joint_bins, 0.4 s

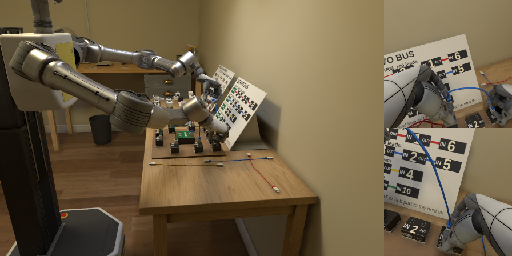R joints 61 43 -79 93 34 -45 97, 740 -75 809, 2 40 -92, 100 -8 -1, 0, tips 18 40 122, 19 63 124, 7 49 68, -11 46 60. L joints 68 45 -67 101 47 -61 88, 741 55 950, 1 -38 -93, -100 -6 2, 0, tips 18 -38 122, 19 -61 124, 7 -48 68, -11 -46 60. Torso joints 679. Base. Camera 488 -1171 1285, 12 93 -35, 99 -12 1

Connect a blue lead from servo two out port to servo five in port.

127 127 128 126 127 129 128 0 128 128 128 128 128 128 128 128 128 128 128 128 128 128 128 127 128 128 128 0 128 128 128 128 128 128 128 128 128 128 128 128 128 128 128 128
